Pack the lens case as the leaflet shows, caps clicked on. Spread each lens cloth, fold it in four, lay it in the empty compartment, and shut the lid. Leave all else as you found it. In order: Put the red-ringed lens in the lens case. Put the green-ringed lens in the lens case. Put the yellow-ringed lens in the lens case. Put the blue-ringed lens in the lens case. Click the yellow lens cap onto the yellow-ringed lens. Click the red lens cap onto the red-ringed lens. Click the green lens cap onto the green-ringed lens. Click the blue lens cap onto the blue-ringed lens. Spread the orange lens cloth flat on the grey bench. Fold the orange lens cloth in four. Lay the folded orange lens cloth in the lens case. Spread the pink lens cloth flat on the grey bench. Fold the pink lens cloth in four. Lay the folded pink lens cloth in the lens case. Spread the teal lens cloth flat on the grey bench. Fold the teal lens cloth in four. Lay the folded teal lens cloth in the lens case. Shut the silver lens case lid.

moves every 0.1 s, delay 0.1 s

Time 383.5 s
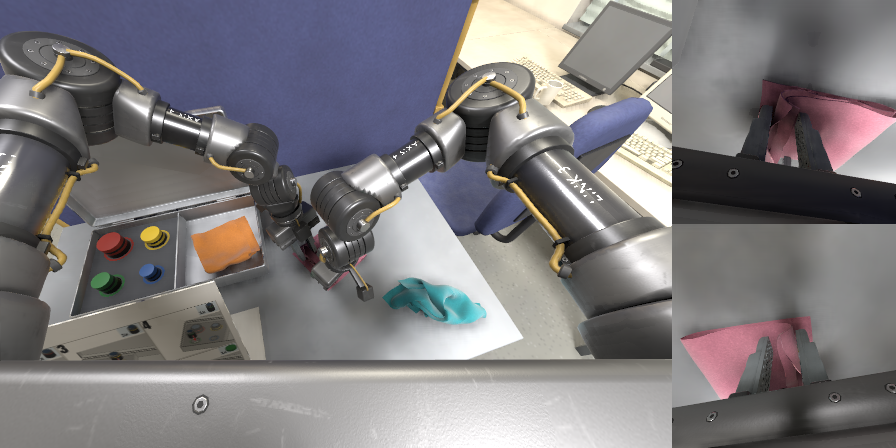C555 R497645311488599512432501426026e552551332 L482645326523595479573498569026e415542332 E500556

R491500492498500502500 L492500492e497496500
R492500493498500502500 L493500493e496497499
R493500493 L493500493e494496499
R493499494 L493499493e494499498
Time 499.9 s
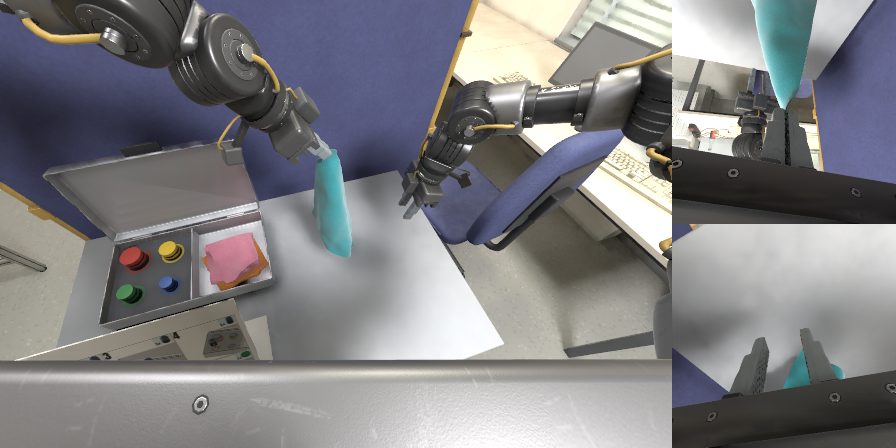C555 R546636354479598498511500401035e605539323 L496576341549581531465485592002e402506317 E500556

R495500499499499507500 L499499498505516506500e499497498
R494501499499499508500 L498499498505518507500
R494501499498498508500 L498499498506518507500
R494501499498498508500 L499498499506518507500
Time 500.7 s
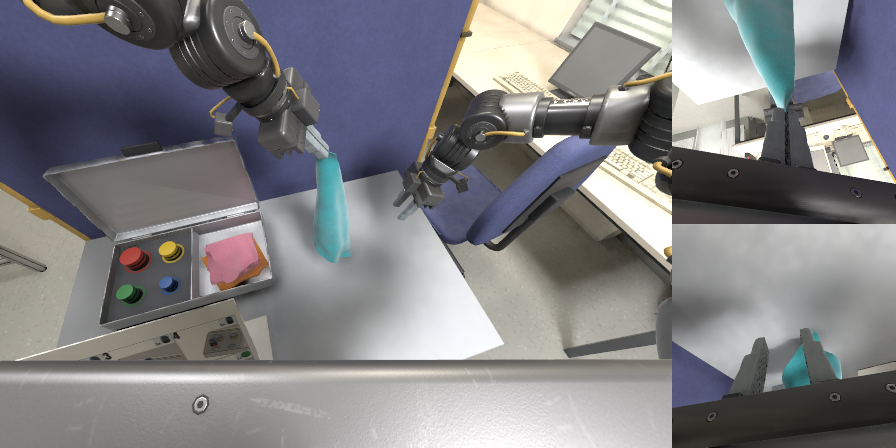C555 R542637353461592493515499401035e611544321 L495575340546586522511470595002e402504317 E500556

R495500499498499508500 L498499499506518507500
R495500499498499508500 L498499499506518507500
R495500499499499508500 L498499499506518507500
R494500499499498508500 L498498499506518507500
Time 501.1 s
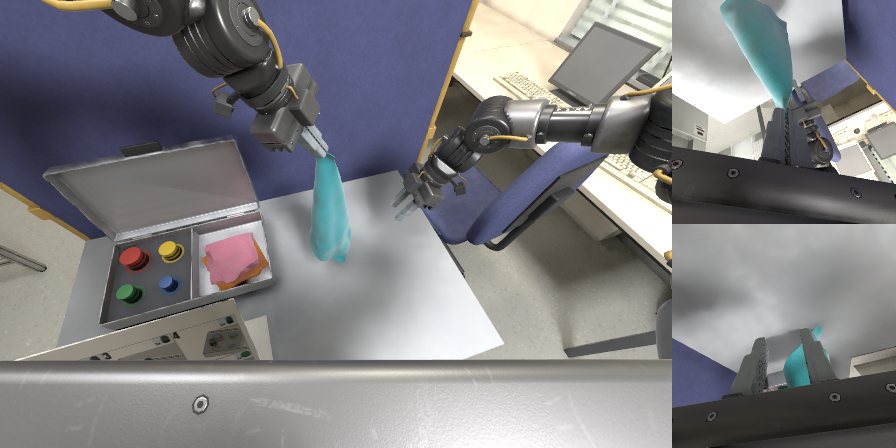C555 R540637353452587490517498401035e614548319 L494574340543588518536465586002e404502316 E500556

R494500499499498508500 L498498499505518507500
R494500499498499508500 L498498499505518508500
R494500499498499508500 L498499499506518508500
R495500499498499508500 L498499499506518507500
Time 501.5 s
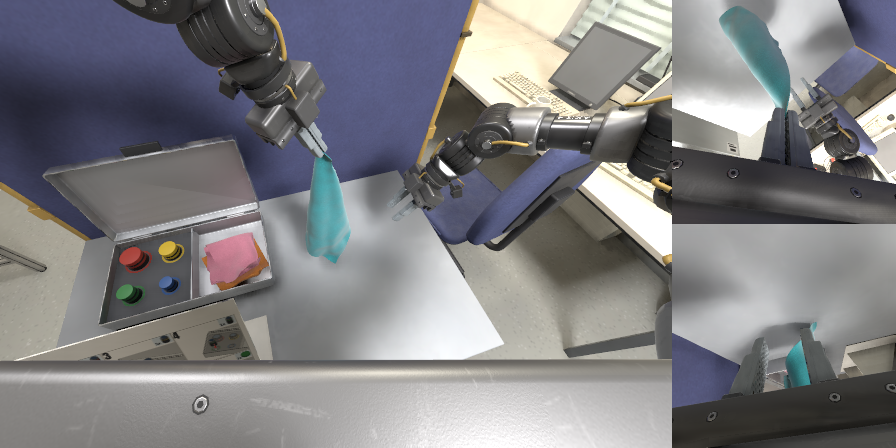C555 R538637353442581487519498402035e616552318 L493574340538592514562464570002e408498315 E500556

R495499500499499508500 L498499499506518507500e508490496
R495499499499498508500 L497498500505518507500
R494500499499498508500 L498498500506518507500
R494500499499499508500 L498498500506518507500
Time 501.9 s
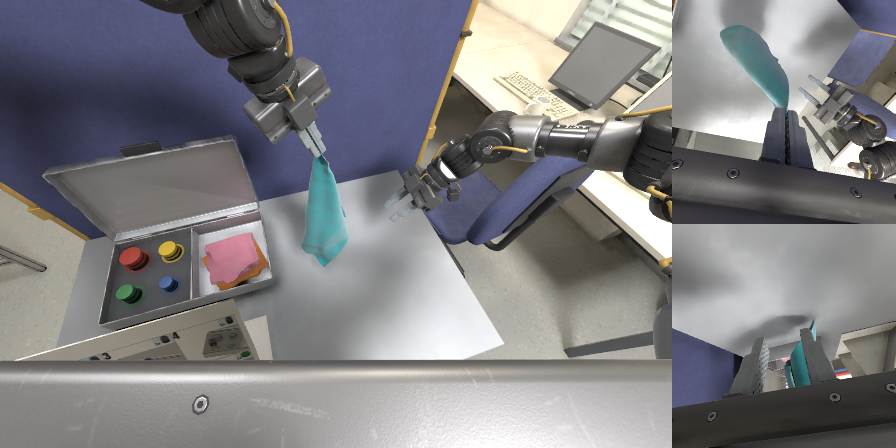C555 R536637352435575485521499402035e617555317 L493573340533594513578465552002e410495314 E500556

R494500499498499508500 L498499499506518507500
R495499499498499508500 L498498499505519507500
R495499499498498508500 L498498500506519507500
R495500499499498508500 L497498500506518507500
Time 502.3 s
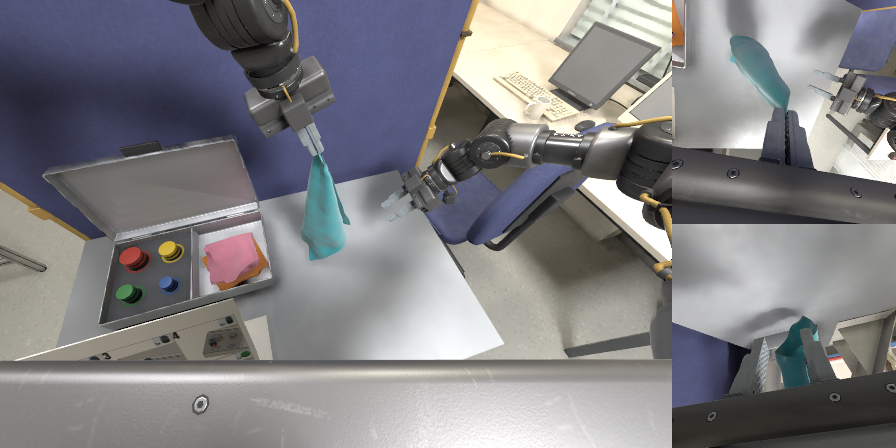C555 R533637352427566482523499403035e617560316 L492572339527595513592471525002e415492313 E500556

R494500499499499508500 L498498500506517507500e511489494
R495500499499499506500 L498499500504513506500
R497499499499500504500 L500499500503509504500
hold
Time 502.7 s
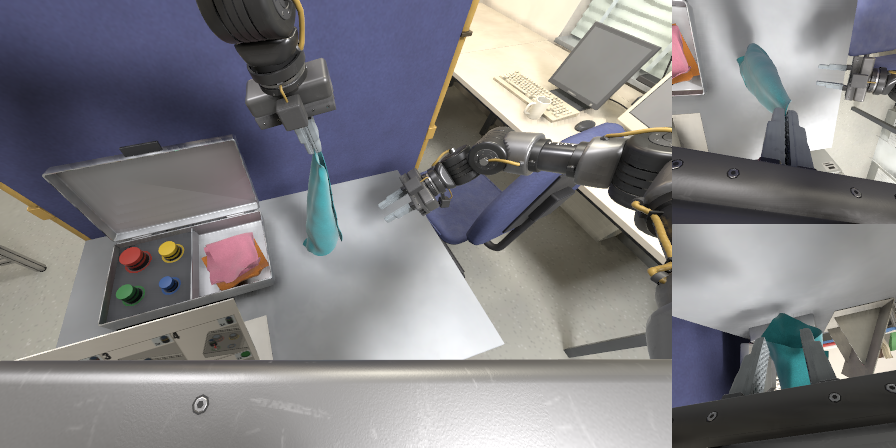C555 R531637352422559480525500403035e617563316 L491572340521597515597478504002e418489311 E500556

R499500500500500501500
L499500500
hold
hold
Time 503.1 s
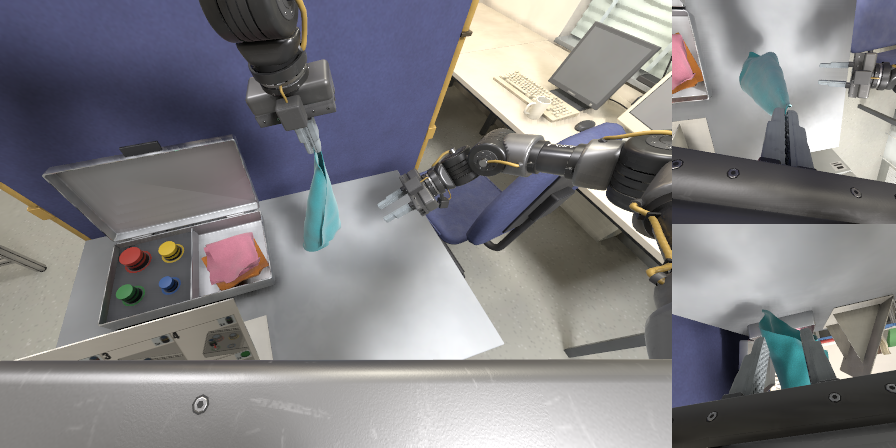C555 R531637352421558480525500403035e617563316 L491572340521597515598479502002e418488311 E500556

L500500500500501500500
hold
hold
hold
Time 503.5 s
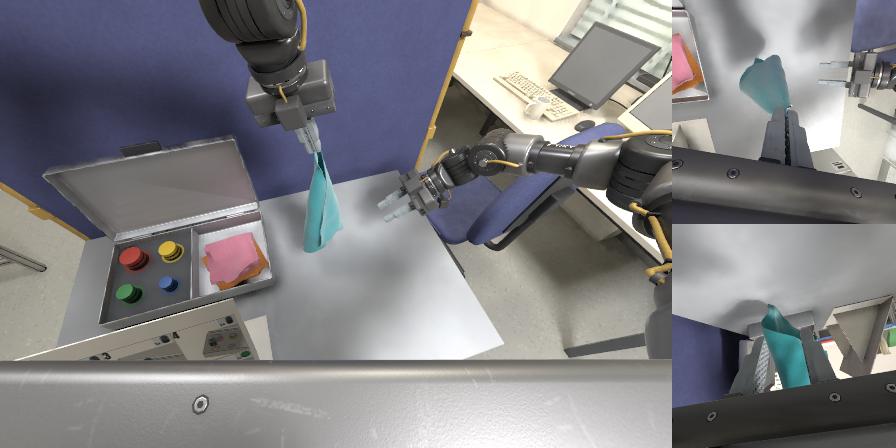C555 R531637352421558480525500403035e617563316 L491572340521597515598479501002e418489311 E500556

hold
hold
hold
hold
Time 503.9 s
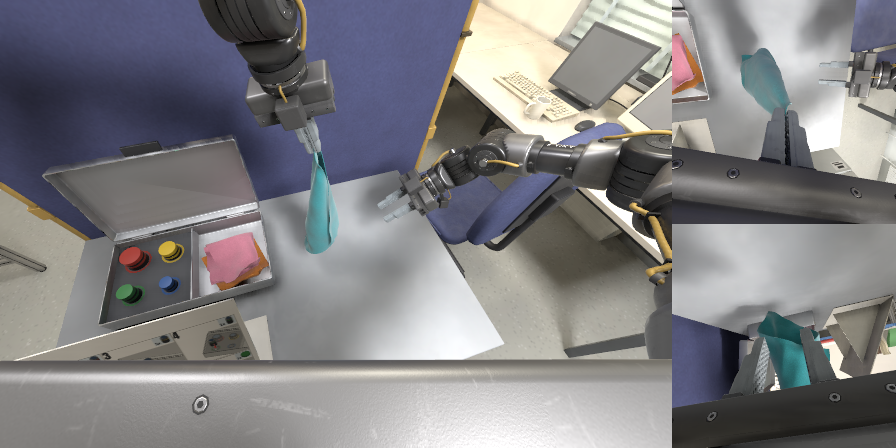C555 R531637352421558480525500403035e617563316 L491572340521597515598479501002e418489311 E500556

hold
hold
hold
hold
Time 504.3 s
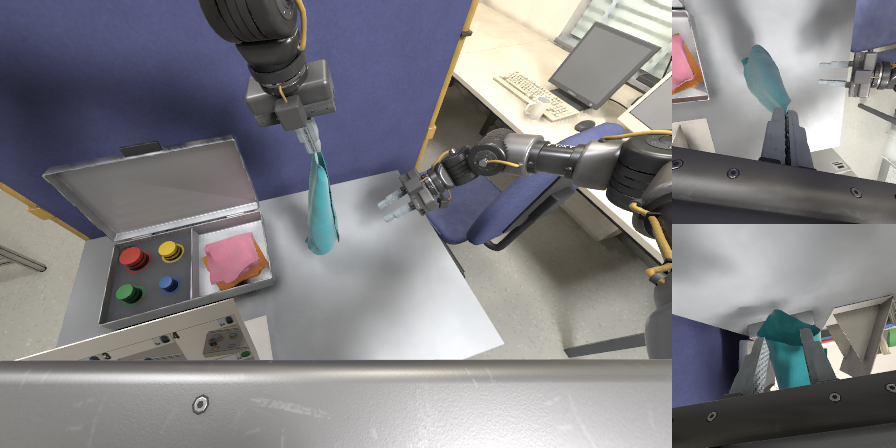C555 R531637352421558480525500403035e617563316 L491572340521597515598479501002e418489311 E500556

hold
hold
hold
hold
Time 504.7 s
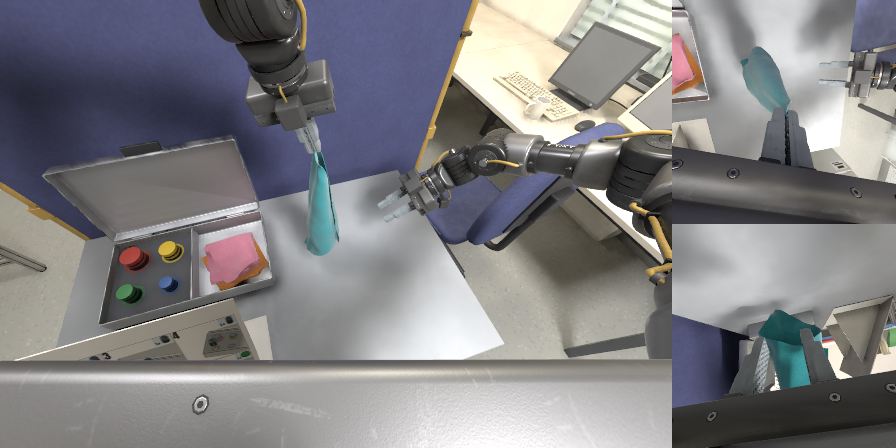C555 R531637352421558480525500403035e617563316 L491572340521597515598479501002e418489311 E500556

hold
hold
hold
hold
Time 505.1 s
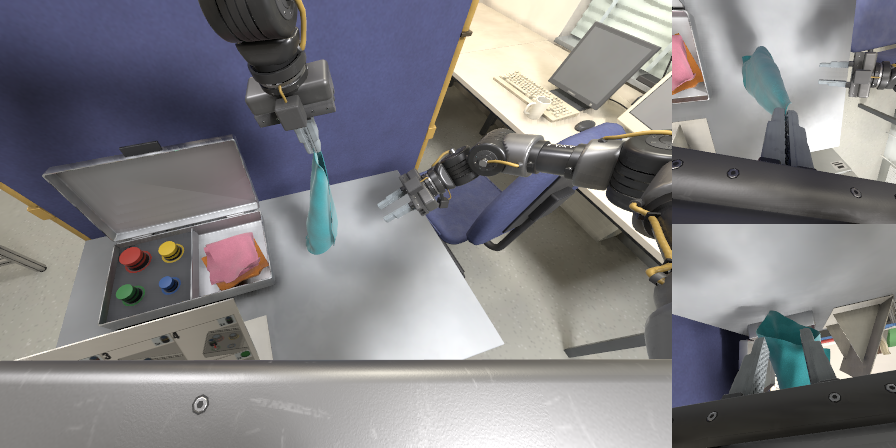C555 R531637352421558480525500403035e617563316 L491572340521597515598479501002e418489311 E500556

hold
hold
hold
hold
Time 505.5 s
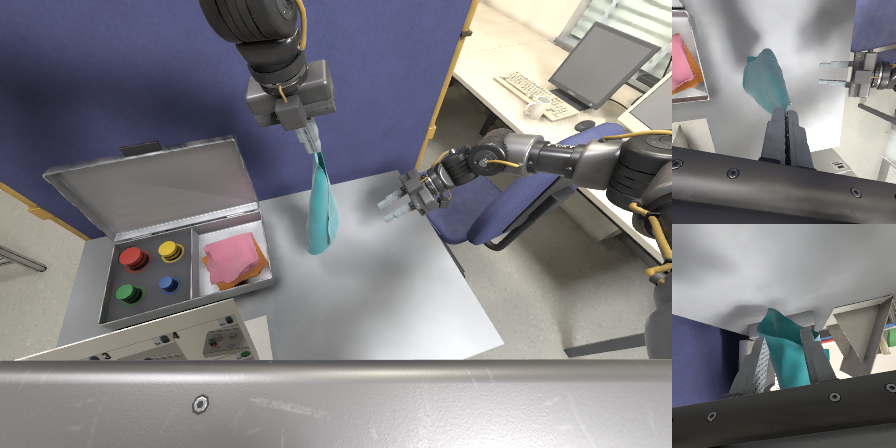C555 R531637352421558480525500403035e617563316 L491572340521597515598479501002e418489311 E500556

hold
hold
hold
hold
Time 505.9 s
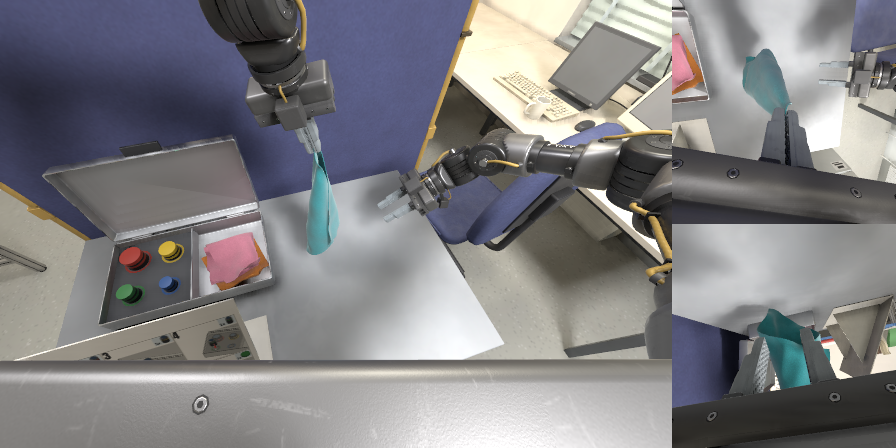C555 R531637352421558480525500403035e617563316 L491572340521597515598479501002e418489311 E500556

hold
hold
hold
hold
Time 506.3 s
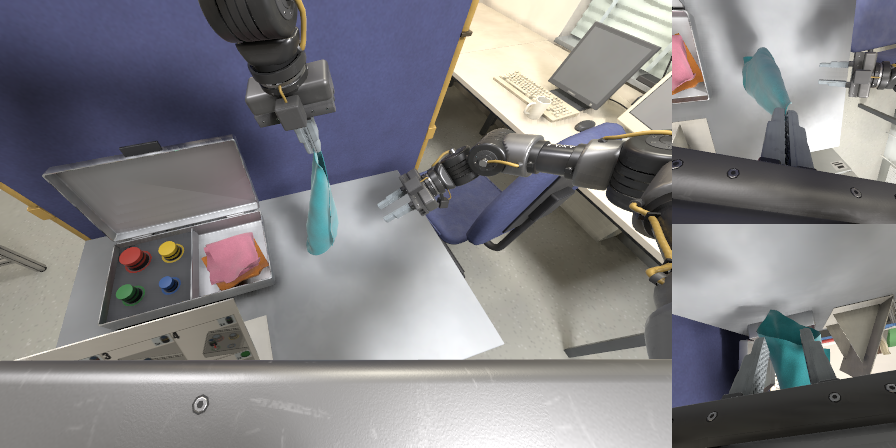C555 R531637352421558480525500403035e617563316 L491572340521597515598479501002e418489311 E500556

hold
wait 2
R499499499500501501500 L500499499499497500500
R498498498500502501500 L500499499498493499500
R496497498500503502500 L499500499497489499500
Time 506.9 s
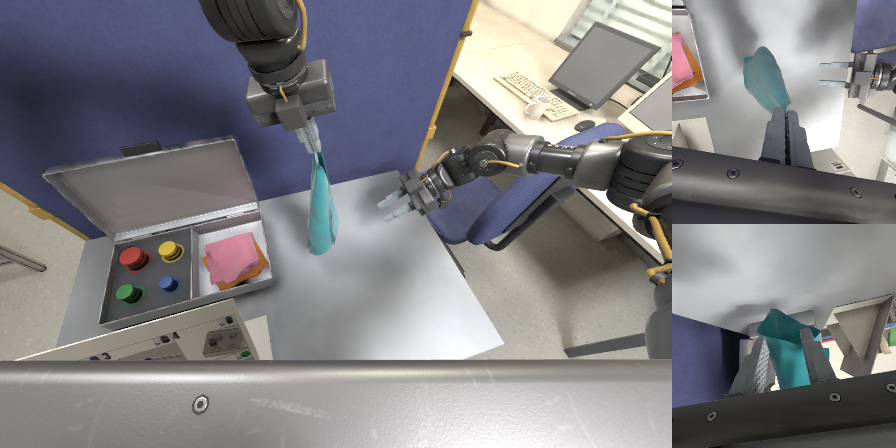C555 R531636352420557480524500403035e617564316 L491572340521597515598478504002e418489311 E500556

R495496498500504503500 L498500500497486499500
R494496497499505503500 L498500500497484498500
R495495497499505503500 L499500500496483498500
R494495497500504503500 L499500499496483498500
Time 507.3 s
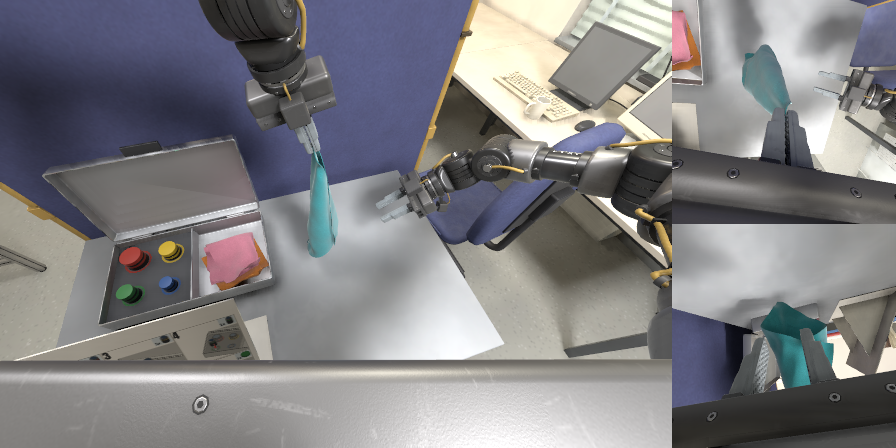C555 R529635351418554484519500402035e620565313 L490572340520597515595477523002e418489311 E500556

R494495498500504503500e507501493 L499500499496483498500
R494496497500505503500 L499500499496483498500
R494496497500505503503 L499500500496483498500
R494496496500505503500 L499500500496483499500e501498499
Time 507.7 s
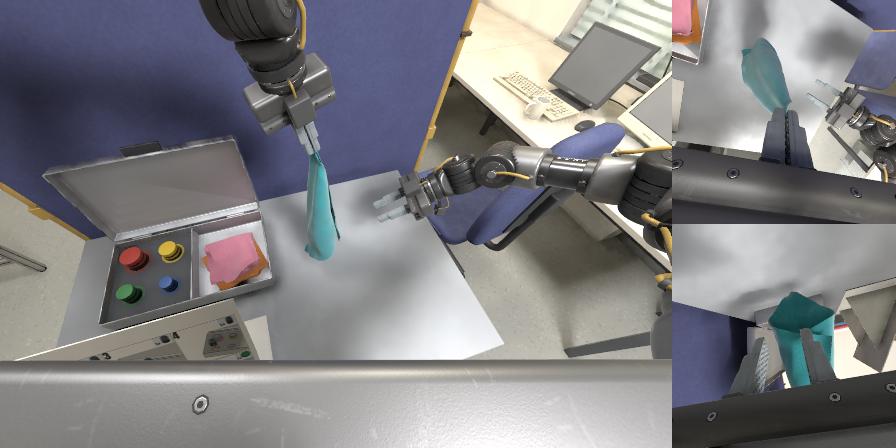C555 R527633350415551489513501401035e622567311 L490572339520597514586476545002e418490312 E500556

R494495497500505503496 L499500500496484499500
R494495497500504504500 L499499499496484498500
R494496497500504504494 L499500499496484498500
R494496498500505503500 L498500500497483498500
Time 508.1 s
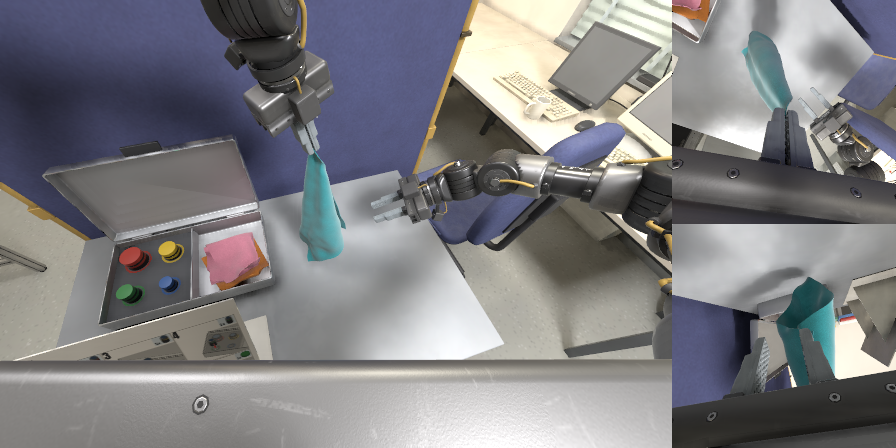C555 R524631349412547495506502400032e625570308 L490572339519597512572478566002e418491313 E500556

R494496497499505503500 L498500500496483498500
R494495497500505503500 L499499499496483498500
R495496497500504503500 L500499499496483498500
R494496497500504503500 L499500500496484499500
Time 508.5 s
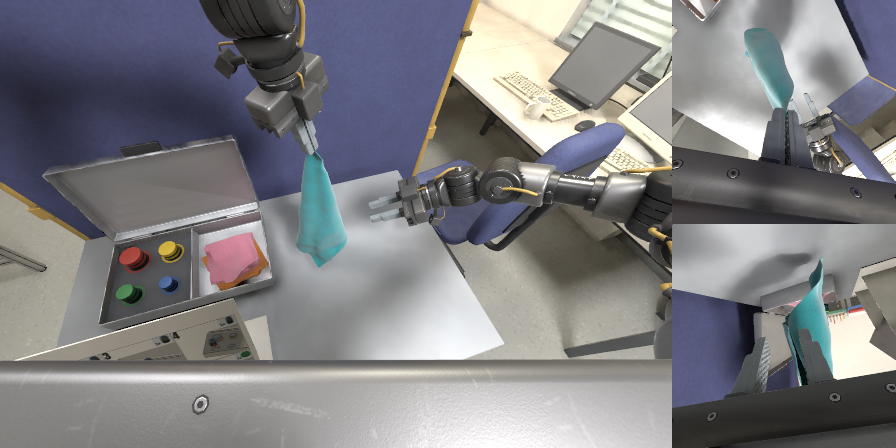C555 R522630348410544500500501400032e626571306 L489572339519598512557480580002e417492313 E500556

R494495497500505503500 L499500500496484499500
R494495497500505503500 L499500500496483498500
R495495498500505503503 L499500499497483498500
R495496497500504503500 L499500499497484498500e499500500
